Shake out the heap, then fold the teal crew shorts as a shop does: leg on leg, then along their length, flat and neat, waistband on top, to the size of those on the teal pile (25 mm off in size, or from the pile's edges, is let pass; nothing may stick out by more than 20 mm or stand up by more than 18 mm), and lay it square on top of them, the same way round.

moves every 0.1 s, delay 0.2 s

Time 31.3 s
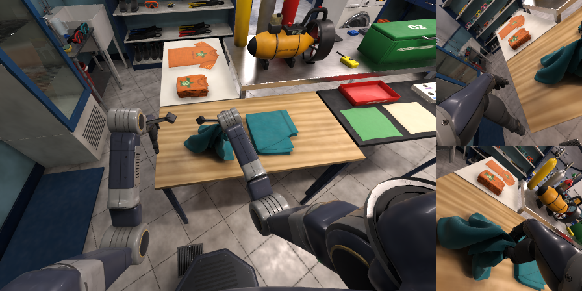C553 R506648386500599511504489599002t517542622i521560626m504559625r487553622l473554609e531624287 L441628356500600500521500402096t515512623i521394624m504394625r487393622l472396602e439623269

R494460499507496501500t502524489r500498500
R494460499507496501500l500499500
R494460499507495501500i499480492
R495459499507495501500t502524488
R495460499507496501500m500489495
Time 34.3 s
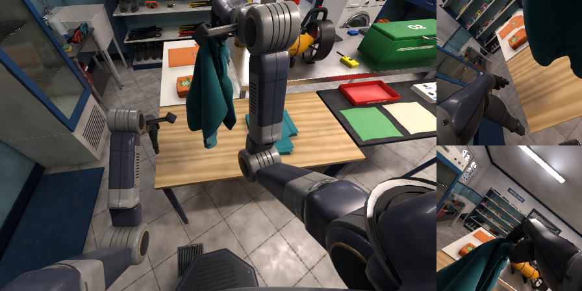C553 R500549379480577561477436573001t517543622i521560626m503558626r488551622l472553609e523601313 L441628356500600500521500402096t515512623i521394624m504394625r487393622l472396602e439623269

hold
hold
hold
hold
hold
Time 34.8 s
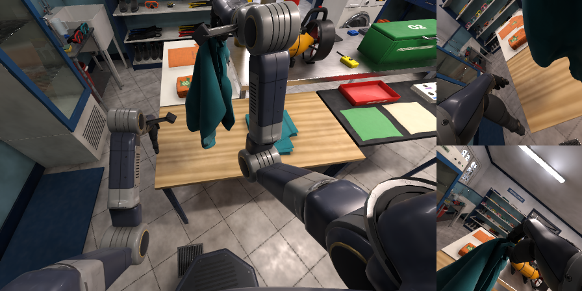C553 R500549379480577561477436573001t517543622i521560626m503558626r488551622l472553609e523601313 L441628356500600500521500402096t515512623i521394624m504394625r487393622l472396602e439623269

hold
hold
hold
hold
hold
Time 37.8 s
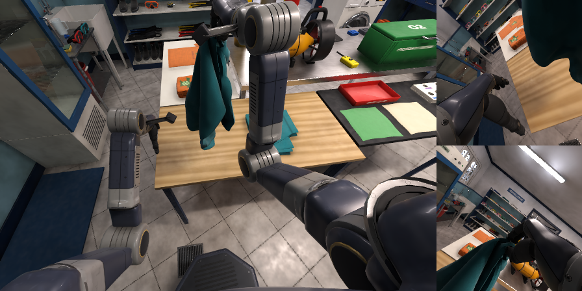C553 R500549379480577561477436573001t517543622i521560626m503558626r488551622l472553609e523601313 L441628356500600500521500402096t515512623i521394624m504394625r487393622l472396602e439623269

hold
hold
hold
hold
hold
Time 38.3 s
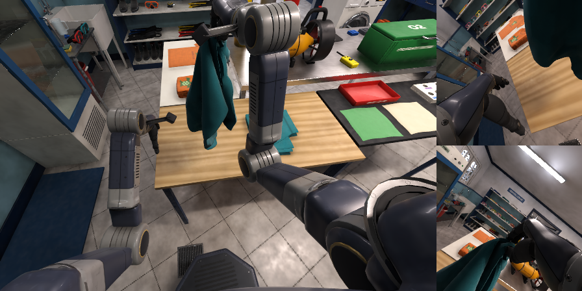C553 R500549379480577561477436573001t517543622i521560626m503558626r488551622l472553609e523601313 L441628356500600500521500402096t515512623i521394624m504394625r487393622l472396602e439623269

hold
hold
hold
hold
hold
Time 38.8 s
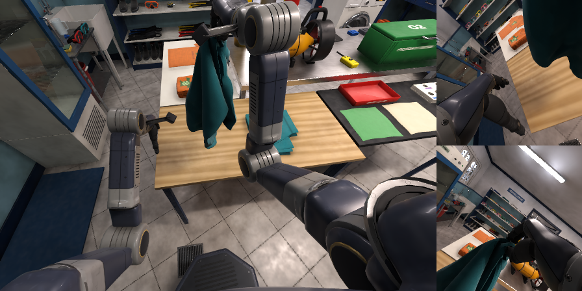C553 R500549379480577561477436573001t517543622i521560626m503558626r488551622l472553609e523601313 L441628356500600500521500402096t515512623i521394624m504394625r487393622l472396602e439623269

hold
hold
hold
hold
hold
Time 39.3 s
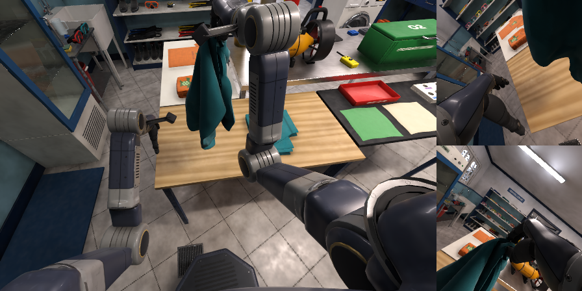C553 R500549379480577561477436573001t517543622i521560626m503558626r488551622l472553609e523601313 L441628356500600500521500402096t515512623i521394624m504394625r487393622l472396602e439623269

hold
hold
hold
hold
hold
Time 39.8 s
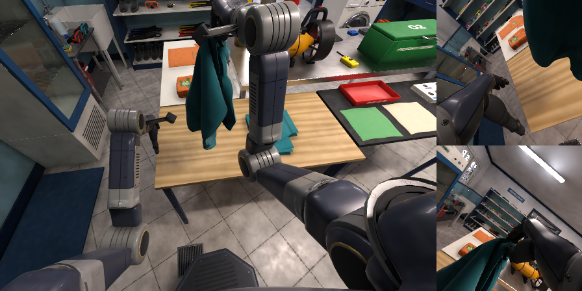C553 R500549379480577561477436573001t517543622i521560626m503558626r488551622l472553609e523601313 L441628356500600500521500402096t515512623i521394624m504394625r487393622l472396602e439623269

hold
hold
hold
R498481502
R498471502
R497513501
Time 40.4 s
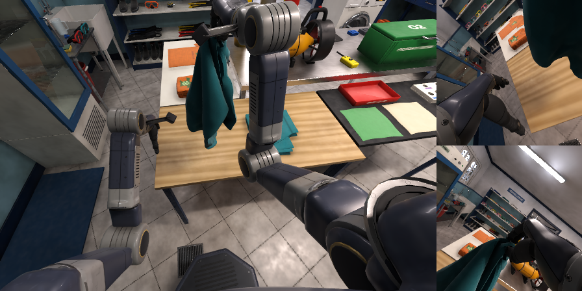C553 R500549379480577561477436573001t517543622i521560626m503558626r488551622l472553609e523601313 L441628356500600500521500402096t515512623i521394624m504394625r487393622l472396602e439623269

R497567501
R498590502
R500562501
R499521500
R497471501t502525488
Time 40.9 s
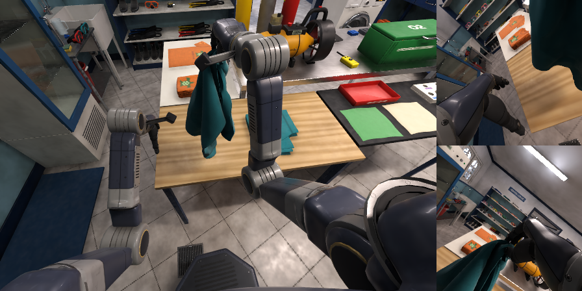C553 R499561379480577561476436573001t517543622i521560626m503558626r488551622l472553609e527613302 L441628356500600500521500402096t515512623i521394624m504394625r487393622l472396602e439623269

R496432502
R497412501l500499500
R499433500
R500471499
R499520501
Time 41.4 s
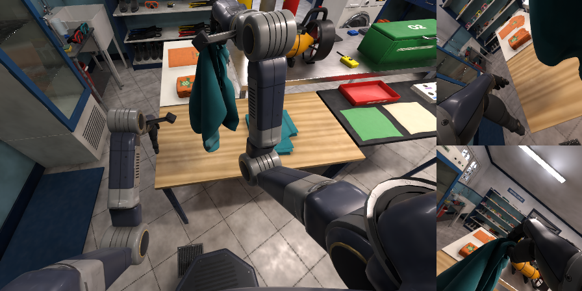C553 R499546379480577561477436573001t517543623i521560626m503558626r488551622l472553609e522599315 L441628356500600500521500402096t515512623i521394624m504394625r487393622l472396602e439623269

R498563502
R498588503
R499575501
R499537500
R498491500i499479492r500499499
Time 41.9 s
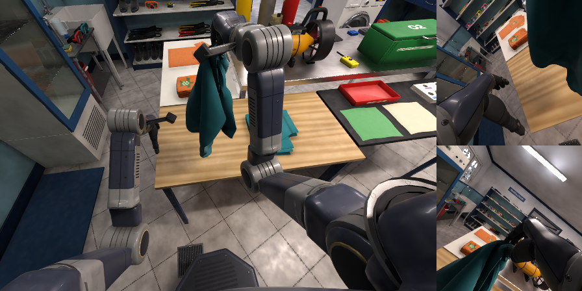C553 R499557379480577561476436573001t517543623i521560627m503558626r488551622l472552609e526611305 L441628356500600500521500402096t515512623i521394624m504394625r487393622l472396602e439623269

R497446501
R497417502
R498420501m501489495r500499500
R498456500t501526487
R499499500
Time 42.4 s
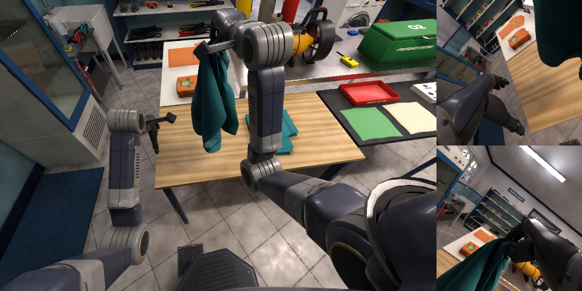C553 R499550379480577561477436573001t518542623i524559627m504557626r488551621l472552609e523602313 L441628356500600500521500402096t515512623i521394624m504394625r487393622l472396602e439623269

R499547502
R498580503
R498587502
R499553500
R499511500
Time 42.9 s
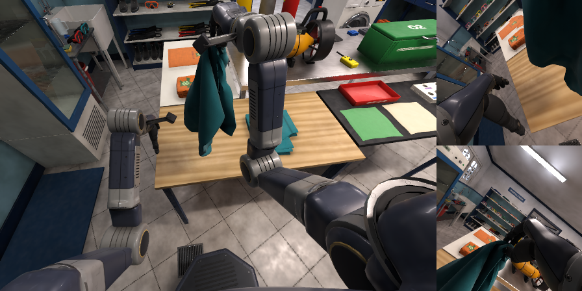C553 R499558379480577561476436573001t518542623i524559627m504557626r488551622l472552609e525608308 L441628356500600500521500402096t515512623i521394624m504394625r487393622l472396602e439623269

R497462501
R497426502
R497413501
R498441500
R499478500
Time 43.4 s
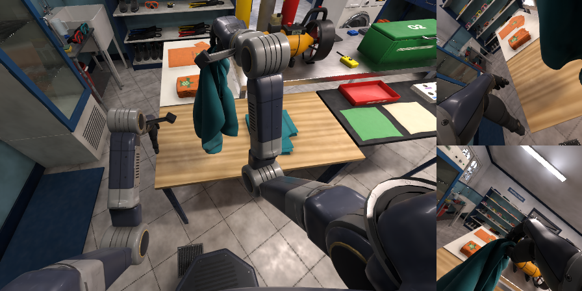C553 R499554380480577561477436573001t518542623i524559627m504557626r488551622l472552609e524605310 L441628356500600500521500402096t515512623i521394624m504394625r487393622l472396602e439623269

R499505501
R499517501
R498515502
R498507502
hold
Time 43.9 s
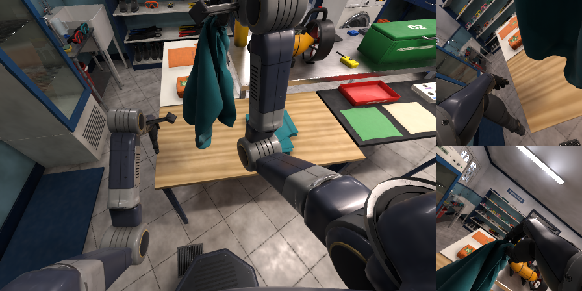C553 R500542379480577561477436573001t518542623i524559627m504557626r488551622l472552609e522595317 L441628356500600500521500402096t515512623i521394624m504394625r487393622l472396602e439623269

hold
hold
hold
hold
hold
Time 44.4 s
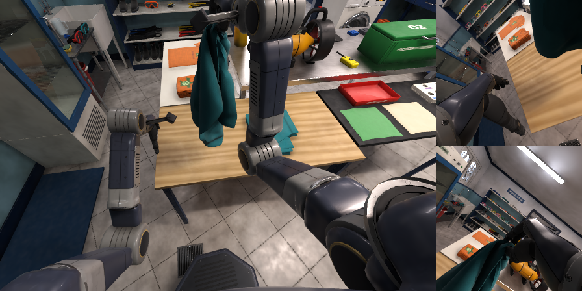C553 R500544379480577561477436573001t518542623i524559627m504557626r488551622l472552609e522596316 L441628356500600500521500402096t515512623i521394624m504394625r487393622l472396602e439623269

hold
hold
hold
hold
hold
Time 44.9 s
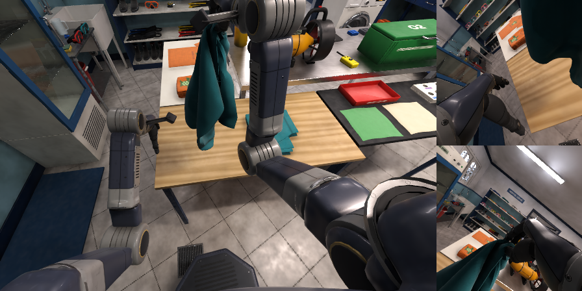C553 R500544379480577561477436573001t518542623i524559627m504557626r488551622l472552609e522596316 L441628356500600500521500402096t515512623i521394624m504394625r487393622l472396602e439623269

hold
hold
hold
hold
hold
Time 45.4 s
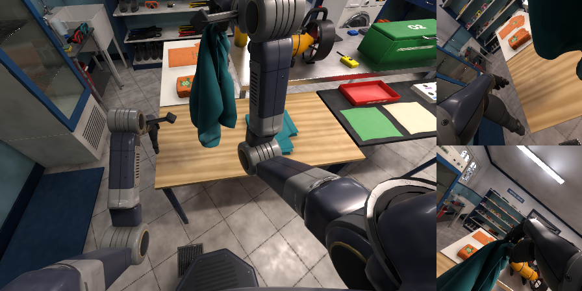C553 R500544379480577561477436573001t518542623i524559627m504557626r488551622l472552609e522596316 L441628356500600500521500402096t515512623i521394624m504394625r487393622l472396602e439623269

hold
hold
hold
hold
hold
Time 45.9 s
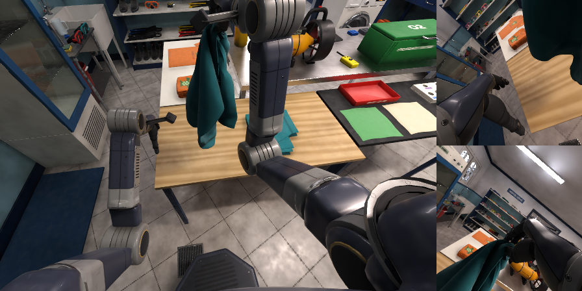C553 R500544379480577561477436573001t518542623i524559627m504557626r488551622l472552609e522596316 L441628356500600500521500402096t515512623i521394624m504394625r487393622l472396602e439623269

hold
hold
hold
hold
hold
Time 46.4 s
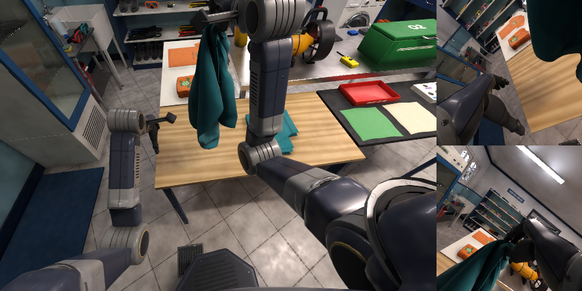C553 R500544379480577561477436573001t518542623i524559627m504557626r488551622l472552609e522596316 L441628356500600500521500402096t515512623i521394624m504394625r487393622l472396602e439623269

hold
hold
hold
hold
hold
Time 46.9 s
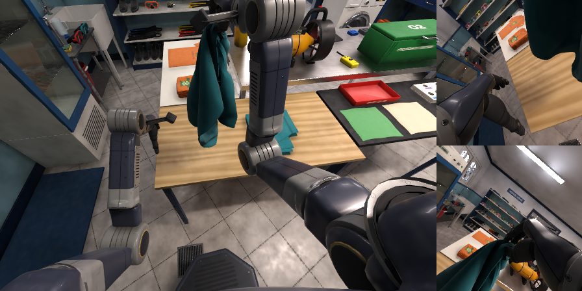C553 R500544379480577561477436573001t518542623i524559627m504557626r488551622l472552609e522596316 L441628356500600500521500402096t515512623i521394624m504394625r487393622l472396602e439623269

hold
hold
hold
hold
hold
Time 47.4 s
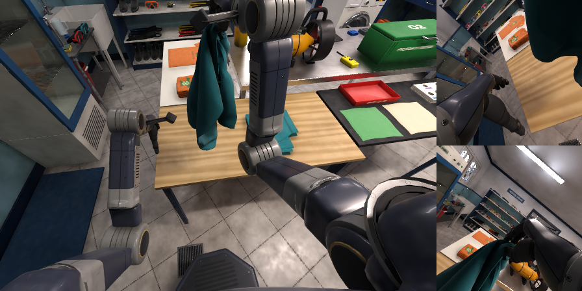C553 R500544379480577561477436573001t518542623i524559627m504557626r488551622l472552609e522596316 L441628356500600500521500402096t515512623i521394624m504394625r487393622l472396602e439623269

hold
hold
hold
hold
hold
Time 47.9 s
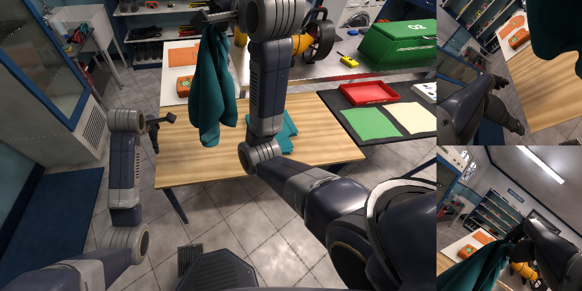C553 R500544379480577561477436573001t518542623i524559627m504557626r488551622l472552609e522596316 L441628356500600500521500402096t515512623i521394624m504394625r487393622l472396602e439623269

hold
hold
hold
hold
hold
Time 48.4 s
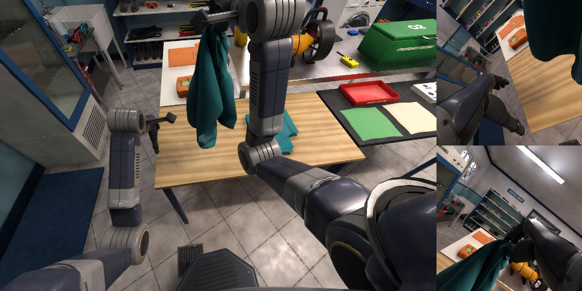C553 R500544379480577561477436573001t518542623i524559627m504557626r488551622l472552609e522596316 L441628356500600500521500402096t515512623i521394624m504394625r487393622l472396602e439623269

hold
hold
hold
hold
hold
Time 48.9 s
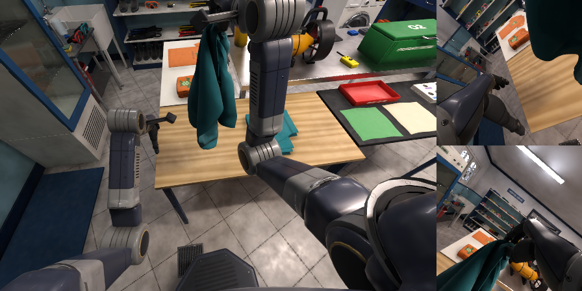C553 R500544379480577561477436573001t518542623i524559627m504557626r488551622l472552609e522596316 L441628356500600500521500402096t515512623i521394624m504394625r487393622l472396602e439623269

hold
hold
hold
hold
hold
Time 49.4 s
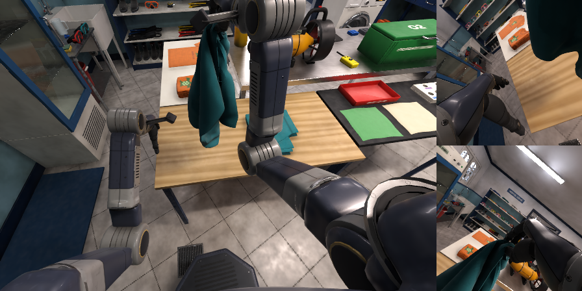C553 R500544379480577561477436573001t518542623i524559627m504557626r488551622l472552609e522596316 L441628356500600500521500402096t515512623i521394624m504394625r487393622l472396602e439623269

hold
hold
hold
hold
hold
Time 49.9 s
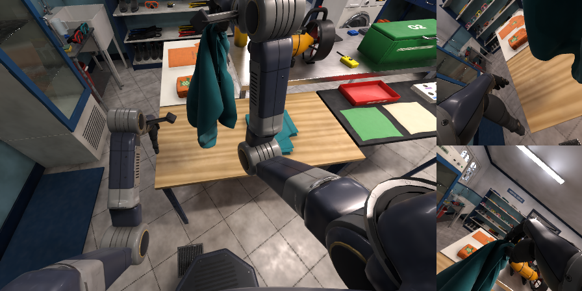C553 R500544379480577561477436573001t518542623i524559627m504557626r488551622l472552609e522596316 L441628356500600500521500402096t515512623i521394624m504394625r487393622l472396602e439623269

hold
hold
hold
hold
hold
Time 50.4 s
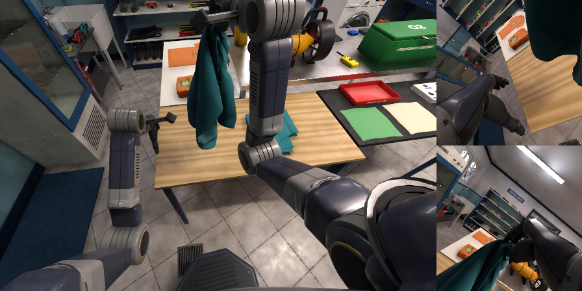C553 R500544379480577561477436573001t518542623i524559627m504557626r488551622l472552609e522596316 L441628356500600500521500402096t515512623i521394624m504394625r487393622l472396602e439623269

hold
hold
hold
hold
hold
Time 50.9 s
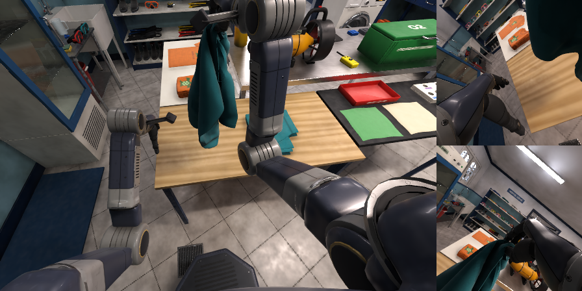C553 R500544379480577561477436573001t518542623i524559627m504557626r488551622l472552609e522596316 L441628356500600500521500402096t515512623i521394624m504394625r487393622l472396602e439623269

hold
hold
hold
hold
hold
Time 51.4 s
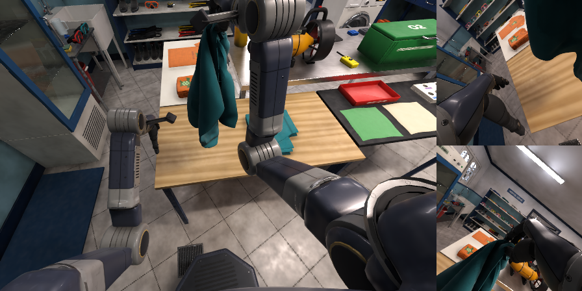C553 R500544379480577561477436573001t518542623i524559627m504557626r488551622l472552609e522596316 L441628356500600500521500402096t515512623i521394624m504394625r487393622l472396602e439623269

hold
hold
hold
hold
hold
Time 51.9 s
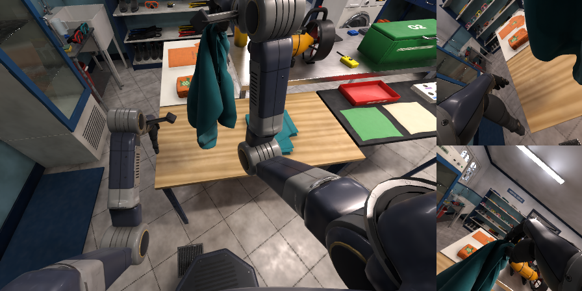C553 R500544379480577561477436573001t518542623i524559627m504557626r488551622l472552609e522596316 L441628356500600500521500402096t515512623i521394624m504394625r487393622l472396602e439623269

Re500500500
R498500501e487500495
Re473498489
Re466495486
Re465492485
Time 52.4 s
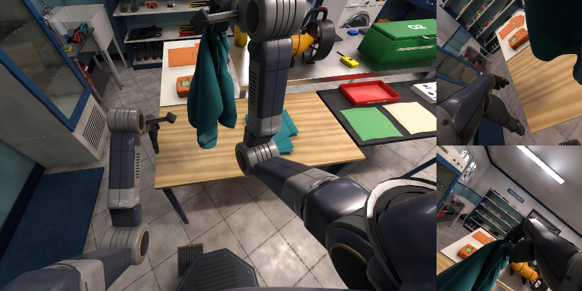C553 R500544379480577561477436573001t518542623i524559627m504557626r488551622l472552609e519596315 L441628356500600500521500402096t515512623i521394624m504394625r487393622l472396602e439623269

Re465489484
Re465485482
Re466481481
R498500501e468478481
R498500501e469474480
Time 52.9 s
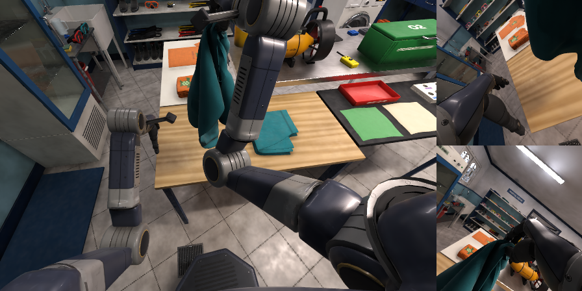C553 R500544379480577561477436573001t518542623i524559627m504557626r488551622l472552609e498591305 L441628356500600500521500402096t515512623i521394624m504394625r487393622l472396602e439623269

Re470470479
Re472466478
Re476462479
Re479460478
Re486465483
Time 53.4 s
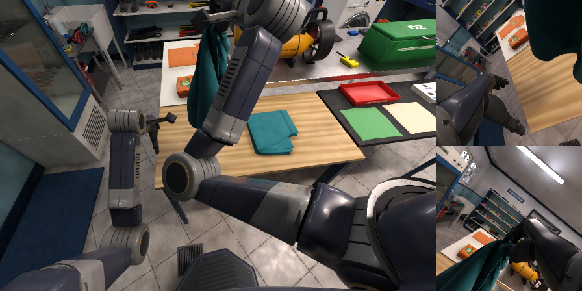C553 R500544379480577561477436573001t518542623i524559627m504557626r488551622l472552609e481577292 L441628356500600500521500402096t515512623i521394624m504394625r487393622l472396602e439623269

hold
hold
hold
hold
hold
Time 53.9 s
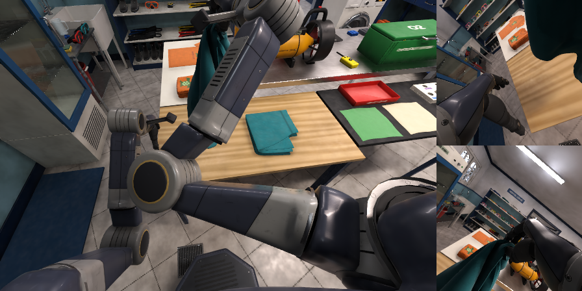C553 R500544379480577561476436573001t518542623i524559627m504557626r488551622l472552609e475566285 L441628356500600500521500402096t515512623i521394624m504394625r487393622l472396602e439623269

hold
hold
R499499501
R500495502500501500500
R502489503e504494512
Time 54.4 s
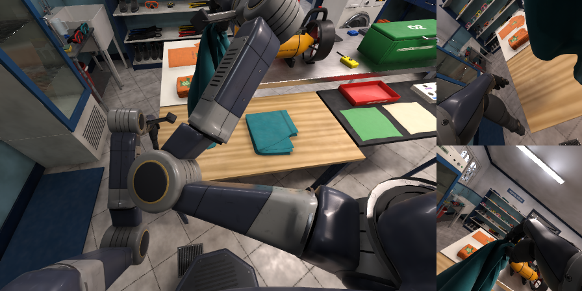C553 R500544379480577561477436573001t518542623i524559627m504557626r488551622l472552609e475566284 L441628356500600500521500402096t515512623i521394624m504394625r487393622l472396602e439623269

R504484503500501500500e507494518
R506480503500501500500e509491521
R507475503500502500500e510489522
R508470501e514487527
R509466500500501501500e518487532
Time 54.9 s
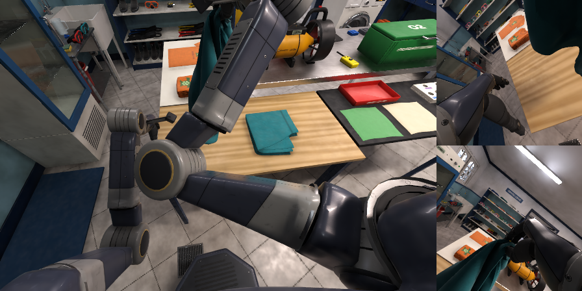C553 R502537380482577561478436573001t518542623i524559627m504557626r488551622l472552609e477564290 L441628356500600500521500402096t515512623i521394624m504394625r487393622l472396602e439623269

R510463499500501501500e523484535
R510461497500501500500e527481537
R509459494500501500500e534481538
R508461491e539481538
R506461490e544478536
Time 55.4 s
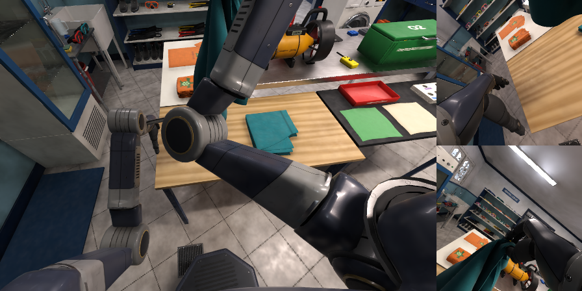C553 R508517379483577562480436574001t518542623i524559627m504557626r488551622l472552609e487559305 L441628356500600500521500402096t515512623i521394624m504394625r487393622l472396602e439623269

R503466489500500501500e547483533
R500476489500501501500e554487531
R498486490500502500500e556493527
R501502489e559502523
R507521488500500501500e562516519
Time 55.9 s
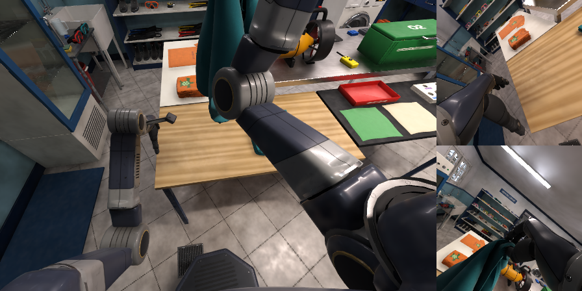C553 R512499373484577562481436574001t518542623i524559627m504557626r488551622l472552609e510551323 L441628356500600500521500402096t515512623i521394624m504394625r487393622l472396602e439623269

R505526493500500501500e564519514
R491514501500501501500e558503507
R477505506500500501500e551490502
R471508508500497501500e549488498
R471516510500495501500e552493495
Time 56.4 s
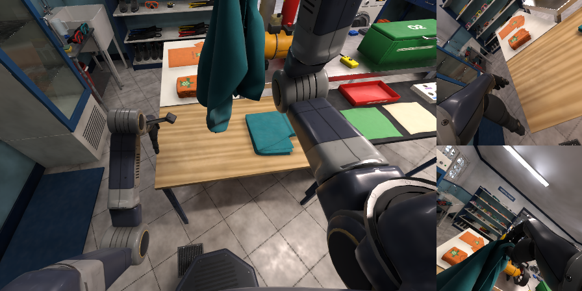C553 R513505368487576563484436575001t518542623i524559627m504557626r488551622l472552609e539556331 L441628356500600500521500402096t515512623i521394624m504394625r487393622l472396602e438623269

R476523511500495501500e551496492
R481529511500495501500e551499489
R485533510500495501500e548504487
R489534509500495501500e544504485
R491533509500496501500e542501483
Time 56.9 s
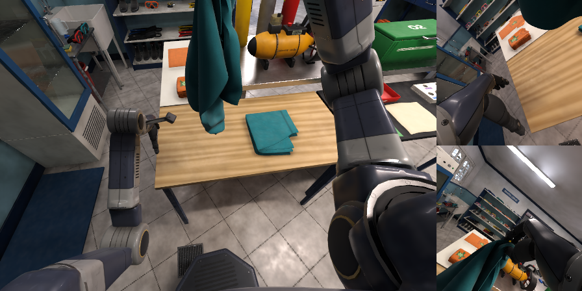C553 R501515373484577562480436574001t518542623i524559627m504557626r488551622l472552609e563550329 L441628356500600500521500402096t515512623i521394624m504394625r487393622l472396602e439623269

R494532508e540501482
R497530506e534502483
R499527505e531501483
R500524505500499500500e527501484
R500521504e523500485
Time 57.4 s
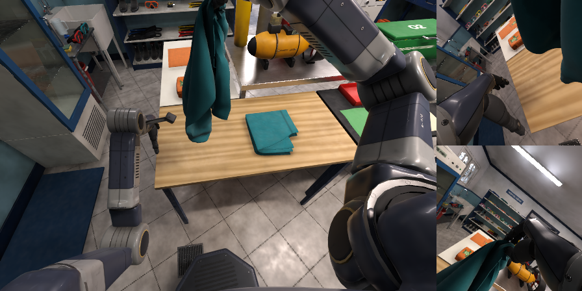C553 R498533377481577561477436573001t518542623i524559627m504557626r488551622l472552609e579549322 L441628356500600500521500402096t515512623i521394624m504394625r487393622l472396602e439623269

R500517503e521501486
R501513503e518501487
R499508502e516502489
R499504502e514502490
R498502502499500500500
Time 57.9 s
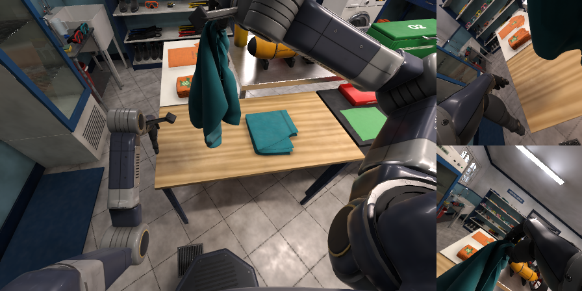C553 R499543379480577561476436573001t518542623i524559627m504557626r488551622l472552609e585548318 L440628356500600500521500402096t515512623i521394624m504394625r487393622l472396602e438623269

hold
hold
R498501501
hold
Re513497490
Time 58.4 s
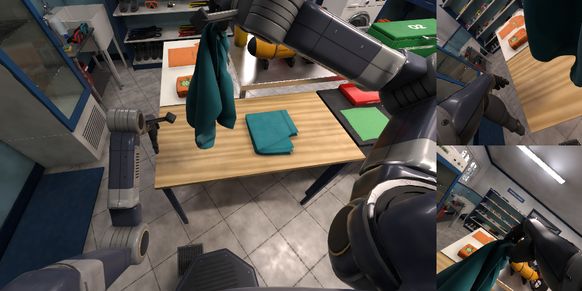C553 R499543379480577561476436573001t518542623i524559627m504557626r488551622l472552609e586547318 L441628356500600500521500402096t515512623i521394624m504394625r487393622l472396602e439623269

Re516490487
hold
hold
hold
hold
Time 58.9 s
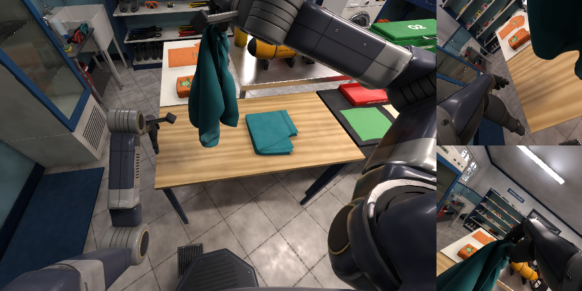C553 R499544379480577561476436573001t518542623i524559627m504557626r488551622l472552609e587544316 L441628356500600500521500402096t515512623i521394624m504394625r487393622l472396602e438623269

hold
L500498496501502502500t500497501i500501500m500501500r500501500l500501500
L501495491503504504500t500493502i500504501m500502500r500503500l500502501
L503492487505506507500t500497501i500502501r500503500
L505489485506507509500t500491502i500505502m500505500r500505500l500503502
